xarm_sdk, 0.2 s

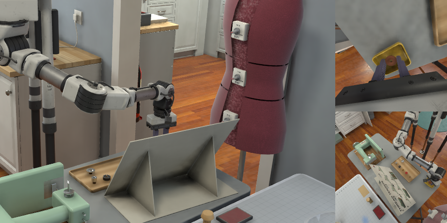R 372 540 31, 0 0 -100, 9 -100 0, 30. Base. Camera 2052 -250 901, -84 41 -37, 41 91 7
arm.set_servo_cartesian([371.8, 540.4, 31.2, -180.0, -0.1, 4.9])
arm.set_gripper_position(234)
base.move(0.0, 0.0, 0.0)

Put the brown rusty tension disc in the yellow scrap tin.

arm.set_servo_cartesian([372.6, 539.7, 29.2, -180.0, -0.1, 4.9])
arm.set_gripper_position(214)
